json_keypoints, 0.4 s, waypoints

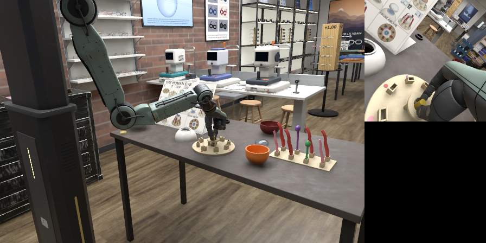R 552 -255 865, 0 0 -100, 100 0 0, 3, tips 19 39 148, 22 69 150, 8 54 76, -14 51 68. Base. Camera -508 -893 1314, 75 59 -29, 61 -79 -4
{"arm": {"points": [552.4, -255.2, 984.9, 540.7, -255.0, 864.9, 563.9, -255.0, 864.9], "thumb": [19.2, 39.2, 148.1], "index": [21.7, 68.6, 150.0], "middle": [8.2, 54.3, 75.9], "ring": [-13.6, 51.4, 67.6]}, "base": [0.0, 0.0, 0.000]}

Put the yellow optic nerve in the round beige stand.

{"arm": {"points": [552.3, -255.0, 983.7, 540.8, -255.0, 863.8, 563.8, -255.0, 863.7], "thumb": [19.2, 38.2, 148.0], "index": [21.7, 68.5, 150.0], "middle": [8.2, 53.9, 76.1], "ring": [-13.5, 51.4, 67.5]}}
